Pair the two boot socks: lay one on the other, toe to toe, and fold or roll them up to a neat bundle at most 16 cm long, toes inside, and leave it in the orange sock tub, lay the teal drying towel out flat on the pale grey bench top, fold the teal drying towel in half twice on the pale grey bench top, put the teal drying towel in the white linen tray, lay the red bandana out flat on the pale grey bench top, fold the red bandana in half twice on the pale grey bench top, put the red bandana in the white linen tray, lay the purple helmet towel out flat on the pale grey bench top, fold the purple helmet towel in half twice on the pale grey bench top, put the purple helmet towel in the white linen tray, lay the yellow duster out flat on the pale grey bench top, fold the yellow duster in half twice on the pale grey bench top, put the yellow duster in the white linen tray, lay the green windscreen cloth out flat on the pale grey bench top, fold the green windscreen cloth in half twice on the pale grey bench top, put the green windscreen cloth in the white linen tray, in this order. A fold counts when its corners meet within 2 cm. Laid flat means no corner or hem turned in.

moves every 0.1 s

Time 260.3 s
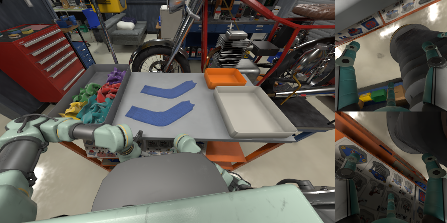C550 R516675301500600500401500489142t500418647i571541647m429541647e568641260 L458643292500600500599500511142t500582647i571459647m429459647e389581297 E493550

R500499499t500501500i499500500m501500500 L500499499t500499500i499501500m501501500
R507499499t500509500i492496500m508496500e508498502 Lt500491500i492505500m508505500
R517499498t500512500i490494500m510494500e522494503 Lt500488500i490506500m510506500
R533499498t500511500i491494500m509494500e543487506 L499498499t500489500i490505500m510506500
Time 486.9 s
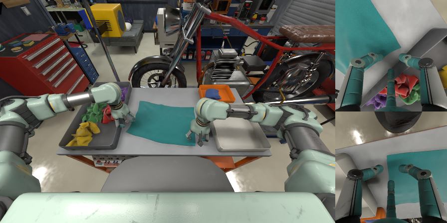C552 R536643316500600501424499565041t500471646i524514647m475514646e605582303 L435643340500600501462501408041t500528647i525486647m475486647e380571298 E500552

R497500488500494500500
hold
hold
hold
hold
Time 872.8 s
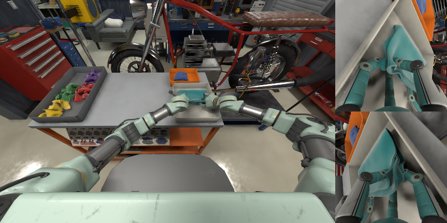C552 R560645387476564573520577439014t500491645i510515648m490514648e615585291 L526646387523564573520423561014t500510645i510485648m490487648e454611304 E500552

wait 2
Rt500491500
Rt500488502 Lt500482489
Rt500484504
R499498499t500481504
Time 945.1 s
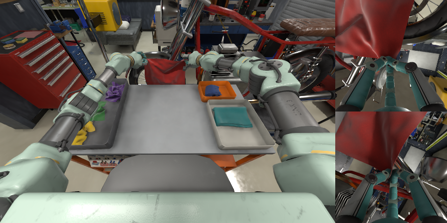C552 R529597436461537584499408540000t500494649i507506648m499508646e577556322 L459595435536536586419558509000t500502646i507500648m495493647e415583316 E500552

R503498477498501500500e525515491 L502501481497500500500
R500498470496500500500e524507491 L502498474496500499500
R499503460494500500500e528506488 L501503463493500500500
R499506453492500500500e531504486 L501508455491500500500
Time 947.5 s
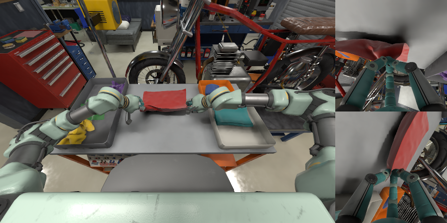C552 R530625356469578554500443582000t500494649i507506648m499508646e614564300 L460624356531578554418550474000t500502645i507499648m495493647e383594289 E500552

R500519454491500499500 L501519455491499501500
R500518455491500499500 L500518455491499501500
R500518455492501498500 L500518455491499501500
R500518456492501498500e500508498 L501518455492499501500
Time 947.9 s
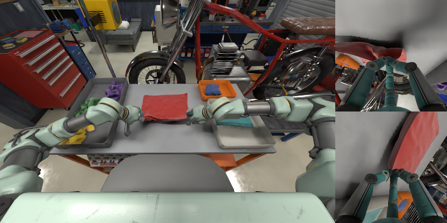C552 R530632340470584545500453588000t500494649i507506648m499508646e615567299 L460631340529584546417546467000t500502645i507499648m495493647e380595285 E500552

R500519456492501498500e499508499 L501519455492500502500
R500519456491501498500 L502519455492500502500
R500519455491501498500 L501518455491500502500
R500518455490500498500 L501518456489499501500
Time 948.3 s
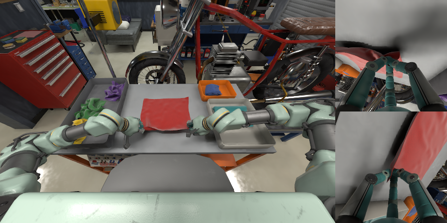C552 R531639326472588537500461592000t500494649i507506648m499508646e615570298 L460638326527588538417541463000t500502645i507499648m495493647e379598281 E500552

R500518456489500499500 L501518457488499501500
R499515463490500499500 L501516463489499501500
R500512471491501499500 L500513470492500501500
R499506482 L500508481495500501500
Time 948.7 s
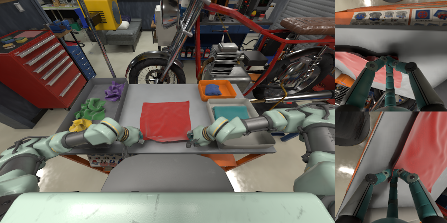C552 R530645313473592527500471596000t500494649i507506648m499508646e614574297 L461644313526593528417536458000t500501645i507499648m495492647e378600279 E500552

hold
L500500496
hold
hold
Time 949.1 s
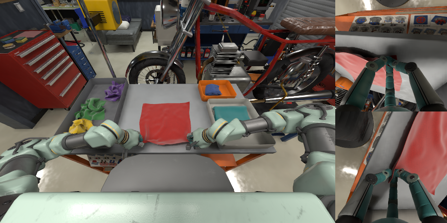C552 R530646311474593525500474597000t500494649i507506648m499508646e614575298 L460645311525593526416534457000t500501645i507499648m495492647e378600278 E500552

hold
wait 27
R501502497 L498501495498493498500
R501505495 L495504492496487496500
R501507493 L494506488494481495500
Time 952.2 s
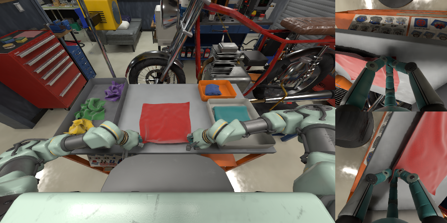C552 R530646310474593525500474597000t500494649i507506648m499508646e614576297 L460646310526593525420535452000t500501645i507499648m495492647e378600277 E500552

R500506493 L494507486494480495500
R500504494 L496505489496485496500
hold
L499500497
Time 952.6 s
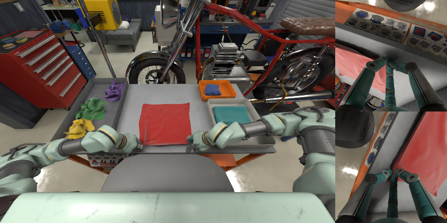C552 R531648309474593525500474597000t500494649i507506648m499508646e614577297 L458648307525593525432536436000t500501645i507499648m495493647e376601274 E500552

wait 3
Rm523482479
Rt500520487i477485482m518485484 Lt500487490i476510481m520515483
Rt500501495i495495493m501495495 Lt500505498i494500493m503506494
Rt500483498i512505498m483506500 Lt500519501i512490498m486496499
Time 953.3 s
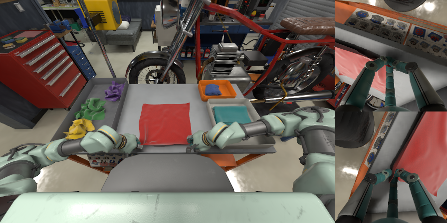C552 R531648309474593525500474597000t500493648i507506647m499508645e614578296 L458648306525593525432536436000t500503645i507499647m494493646e376601273 E500552

Rt500479499i517508500m478509501 Lt500524502i517487500m482494500
Rt500479500i518510501m477509502 Lt500525502i518485501m481492501
Rt500490500i510506501m487503501 Lt500511501i511493501m490495501
Rt500493501m495499501 Lt500507501i504498500
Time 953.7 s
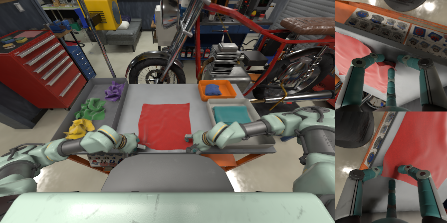C552 R531648309474593525500474597038t500474645i523514646m477515646e614577297 L458648307525593525432536436038t500526645i524486646m476486646e376601273 E500552

Lt500504502
Ri500499500 Lt500505502i499501500m501500500
Rt500495502
hold
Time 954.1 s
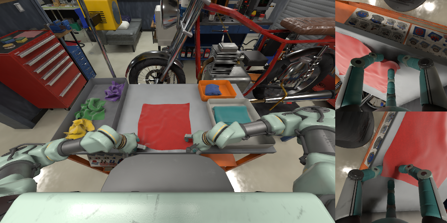C552 R530648309474593525500474597038t500474646i524514646m476514647e614577297 L458648307525593525432536436038t500525645i524487646m476486646e376601274 E500552

Lt500506502
hold
Rt500495502
Lt500507503
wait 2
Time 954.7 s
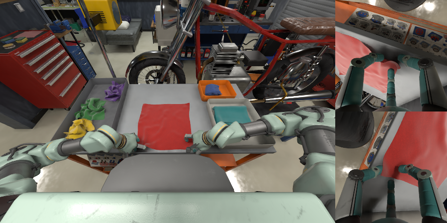C552 R530648309474593525500474597038t500473646i524513646m476514647e614577297 L458648307525593525432536436038t500526646i524487646m476486646e376601274 E500552

hold
Rt500494502 Lt500508502
R500500497499500500500 L499500499499500500500
R503499495497500499500 L499497498496500501500
R506497492495499499500 L497492498492500502500e503493513
R511494492494497498500t500495502 L495487498489500503500t500507502
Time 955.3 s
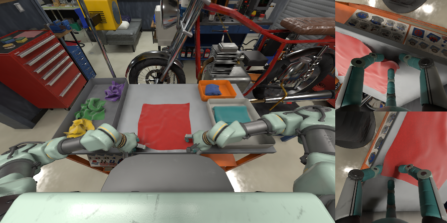C552 R531647308474594523500476597040t500471647i524513646m476514647e614576297 L458647306525594522432533435041t500531648i524487646m476486646e376600275 E500552

R514490494494494497500 L493482499488501504500t500503501
R515486499496489496500t500501500 L490479500490503504500t500496499
R516484503498484496500t500504499 L486479501493505503500t500494498
R516481508500481496500t500505498 L483480501495506503500
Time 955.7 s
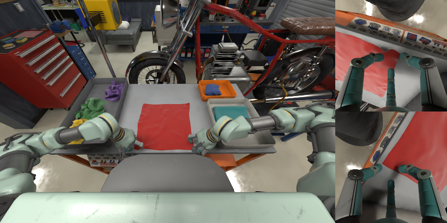C552 R536644307476596515489482598041t500469648i524513646m476514647e617570295 L455641306521597510429522433041t500530647i524487646m476486646e375594281 E500552

R516478513501480496500 L480481502496507502500t500497499
R515476518501480496500 L480482504496507503500
R515475522501481496500 L479484505496507502500
R515475525501482496500 L479486507497506502500
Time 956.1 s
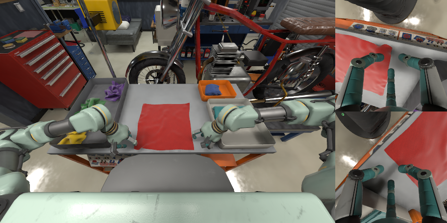C552 R541637312477597511467482593039t500473646i524513646m476514647e621561294 L448636307519598504423517438039t500528646i524487646m476486646e372586281 E500552

R513476525501484497500 L480488506497505502500
R510480521501488498500 L484491505498504502500
R507485515501491498500 L488493503
R504491508
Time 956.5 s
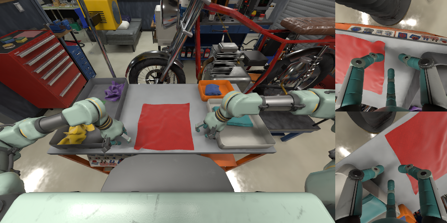C552 R545631320478597509453482586039t500473646i524513646m476514647e622555293 L443633309517599501420514442039t500528646i524487646m476486646e369582280 E500552

R502495503 L497497500500501500500
hold
hold
L500499499
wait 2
R500499499
R500500499
L500500499
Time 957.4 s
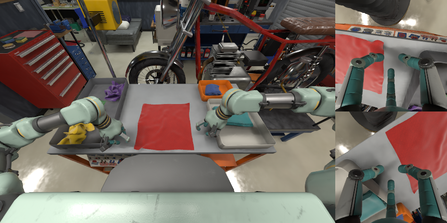C552 R546630321479597508451482585039t500473646i524513646m476514647e622554293 L442632309517598500419514443039t500528646i524487646m476486646e368581279 E500552

hold
hold
hold
R500499504500496499500t500498500i501501500m499501499 L500497505500503501500t500502500i502498500m498499500
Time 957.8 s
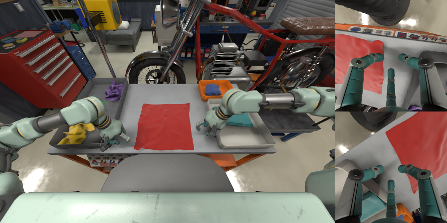C552 R546630321479597508451482585039t500473646i524513646m476514647e621554293 L442633310517599500419514443039t500528646i524487646m476486646e368581279 E500552

R499498510501492498500t500497500i502502500m498502499 L501496513501506502500t500503500
R497498517501486496500m498502500 L503495522502510503500i502498500m498499500
R496498521502482495500 L504495528502513504500t500501500
R495498524502479494500e481493520 L505495532503516504500
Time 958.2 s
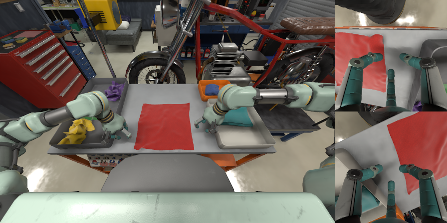C552 R545630325482598507440483578044t500470647i526515646m474515647e619553297 L442632315515599500414513450044t500530647i526485646m475485646e371581284 E500552

R495498525502478494500 L505495534503517505500e521503526
R495498525502477494500 L505495534503517505500e522504525
R495499525502477494500 L506495535503516505500
R495499526502477494500 L506495534503516504500
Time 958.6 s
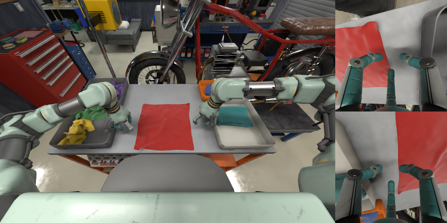C552 R544630335487599504419487557044t500470647i526515646m474515647e612552303 L444631328509600501405509470044t500530647i526485646m474485646e378582291 E500552

R495499526502478494500 L506496533503516504500
R496499526502478494500 L506497532503517504500
R496499527502478494500 L506498532503517505500
R496498526502478494500 L507498532503516505500
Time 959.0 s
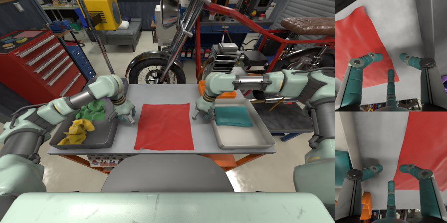C552 R543630343492600504408491538044t500470647i526515646m474515647e606552308 L446630338505600502401506486044t500530647i526485646m474485646e384582298 E500552

R495498526502478494500 L507498531503516505500
R495498526502478494500 L507498531503516504500
R495499526502477494500 L506498530503517504500e524507516
R495500525501477496500 L506499530502517503500e525509514
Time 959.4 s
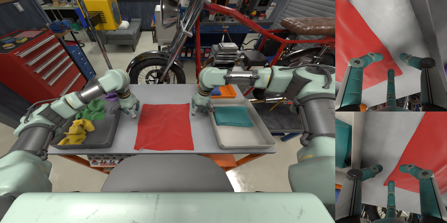C552 R541630353499600504401498510044t500470647i526515646m474515647e599552312 L448630350500600505400500507044t500530647i526485646m474485646e391583304 E500552

R494501524500477497500 L506500529501518502500
R494502525500477499500 L507501529500518501500
R494504525500477499500 L508503529499519500500
R494506525499477500500 L508505529499519500500
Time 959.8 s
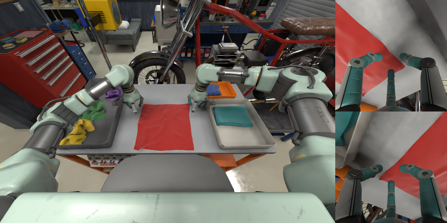C552 R539631361499600504401500484044t500470647i526515646m474515647e593555315 L450631359500600504404499528044t500530647i526485646m474485646e399585308 E500552

R493506525499477499500 L509506529499519501500
R492508524499477499500 L509508528500518501500
R492508525500476499500 L510509527500518501500
R493510524499476500500 L509510527499518500500
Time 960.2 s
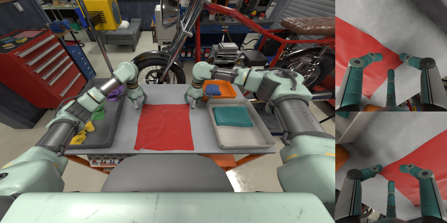C552 R537634370499600502409500459044t500470647i526515646m474515647e586560318 L453634369500600502412499547044t500530647i526485646m474485646e409587312 E500552

R493510525499476500500 L509511526499519500500
R493511525499477500500 L508512526499519500500
R494511524500478499500 L507512525500518501500
R494509520500481499500 L506510521500515501500
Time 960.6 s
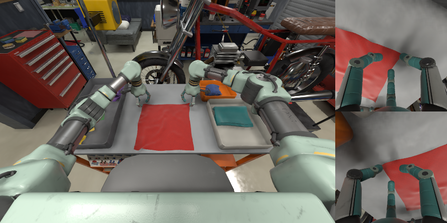C552 R535638377499600500421499439044t500470647i526515646m474515647e576565321 L456638377501600500422500562044t500530647i526485646m474485646e419588315 E500552

R496507514500485499500 L504507515500512501500
R497503507 L503503508
hold
L500498499501501500500
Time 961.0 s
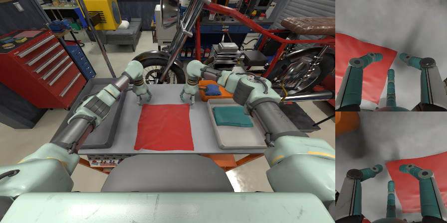C552 R534640381500600499429499429044t500470647i526515646m474515647e570567322 L457640381500600500429500570044t500530647i526485646m474485646e425587317 E500552

hold
hold
R500499499
hold
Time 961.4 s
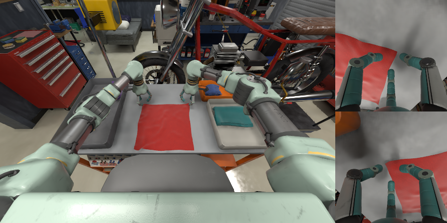C552 R534640382500600500429500429044t500470647i526515646m474515647e570567322 L457640381500600500429500570044t500530647i526485646m474485646e425587317 E500552

hold
R500498498
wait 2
L500497497
hold
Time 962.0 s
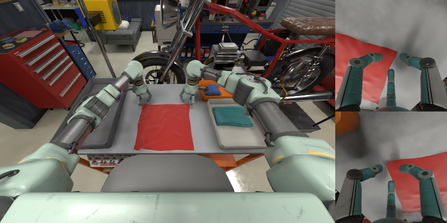C552 R534640382500600500429500429044t500470647i526515646m474515647e570567322 L457640381500600501429500570044t500530647i526485646m474485646e425587317 E500552

hold
hold
R501505499 L501505499
R502512500 L501511500
R502518500500499500500 L501517501
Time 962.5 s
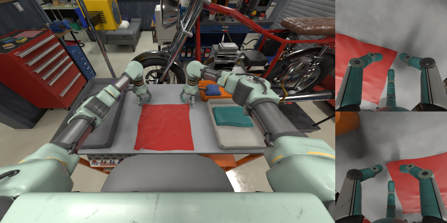C552 R534641382500600500429500429044t500470647i526515646m474515647e570568322 L457641381500600500429500570044t500530647i526485646m474485646e426588317 E500552

R502518500 L501516502
R501513500 L500512501
R501506499
hold
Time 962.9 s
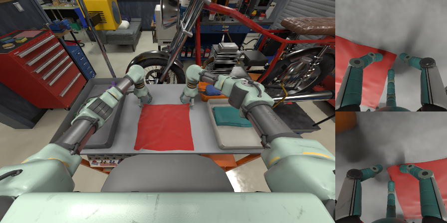C552 R534647383500600499430500429044t500470647i526515646m474515647e568572322 L457646382500600500429500570044t500530647i526485646m474485646e428589316 E500552

hold
hold
hold
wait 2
R500497498
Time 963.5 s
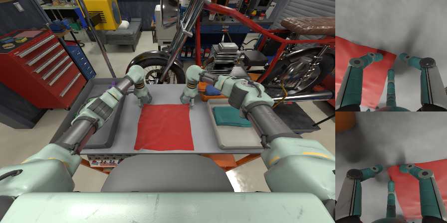C552 R534647382500600499430500429044t500470647i526515646m474515647e568572322 L457647382500600500429500570044t500530647i526485646m474485646e428589317 E500552

hold
hold
R500501497 L500502497
R500505497 L500506497
